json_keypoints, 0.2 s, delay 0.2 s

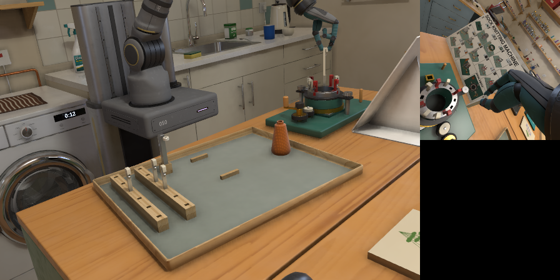R 491 329 1092, 3 0 -100, 89 45 2, 2, tips 13 28 104, 14 48 106, 5 37 54. Base. Camera 1102 -629 1264, -72 59 -36, 66 75 -9
{"arm": {"points": [487.6, 329.3, 1211.5, 481.0, 323.9, 1091.3, 500.8, 333.9, 1091.8], "thumb": [13.1, 27.7, 104.3], "index": [13.7, 47.7, 105.8], "middle": [5.3, 37.1, 53.7]}, "base": [0.0, 0.0, 0.000]}

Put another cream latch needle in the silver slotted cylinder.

{"arm": {"points": [484.3, 396.1, 1177.2, 479.8, 391.6, 1056.9, 497.1, 401.6, 1057.6], "thumb": [14.0, 34.8, 102.3], "index": [15.0, 39.6, 102.7], "middle": [5.3, 37.1, 53.8]}, "base": [0.1, 0.1, 0.000]}
